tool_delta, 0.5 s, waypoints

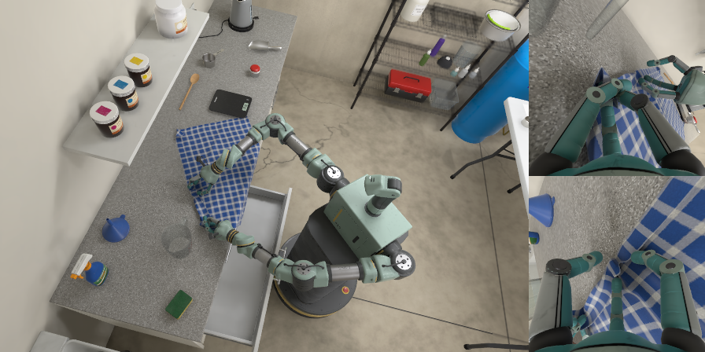R -187 1407 741, -64 72 -26, 67 69 27, 48, tips 0 -32 147, 27 16 147, -28 16 147. L -118 1407 575, -76 31 57, -14 -94 32, 17, tips 0 -10 140, 3 17 141, 21 -7 136. Camera 2348, 9 86 50, 99 -10 0

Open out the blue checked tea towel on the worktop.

R500506506500500500499i500500500m500501500 L500500500500500500529t500487488i466500473m509524482
